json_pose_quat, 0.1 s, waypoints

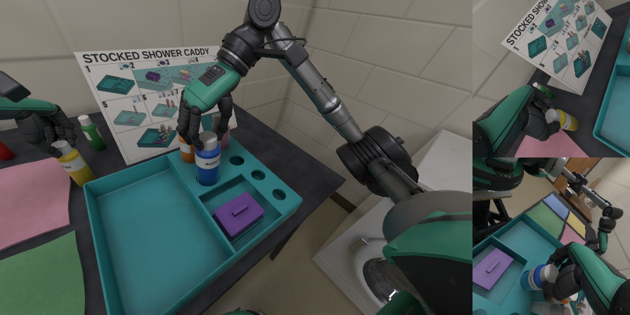R 447 -126 183, 3 0 -100, -22 98 -1, 32, tips 15 23 124, 22 69 125, 4 71 125, -12 63 122, -28 65 109. L 595 162 123, 0 0 -100, -93 38 0, 22, tips 15 -27 124, 21 -64 126, 4 -64 126, -12 -58 122, -27 -60 109. Base. Head -26 32. Camera 177 -39 398, 63 -37 -68, -42 -90 10
{"right": {"position": [0.447, -0.126, 0.183], "rotation": [0.016, -0.109, 0.994, -0.001], "gripper": 0.032, "thumb": [0.015, 0.023, 0.124], "index": [0.022, 0.069, 0.125], "middle": [0.004, 0.071, 0.125], "ring": [-0.012, 0.063, 0.122], "little": [-0.028, 0.065, 0.109]}, "left": {"position": [0.595, 0.162, 0.123], "rotation": [0.001, 0.558, -0.830, -0.001], "gripper": 0.022, "thumb": [0.015, -0.027, 0.124], "index": [0.021, -0.064, 0.126], "middle": [0.004, -0.064, 0.126], "ring": [-0.012, -0.058, 0.122], "little": [-0.027, -0.060, 0.109]}, "base": [0.000, 0.000, 0.000], "head": [-0.450, 0.551]}

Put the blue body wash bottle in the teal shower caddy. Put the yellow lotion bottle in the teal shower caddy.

{"right": {"position": [0.447, -0.126, 0.174], "rotation": [0.010, -0.109, 0.994, 0.001], "gripper": 0.018, "thumb": [0.017, 0.040, 0.120], "index": [0.020, 0.057, 0.123], "middle": [0.004, 0.065, 0.123]}, "left": {"position": [0.595, 0.161, 0.123], "gripper": 0.007, "thumb": [0.016, -0.039, 0.121], "index": [0.021, -0.056, 0.123], "middle": [0.004, -0.058, 0.124], "little": [-0.027, -0.061, 0.109]}, "base": [0.000, 0.000, 0.001], "head": [-0.448, 0.551]}
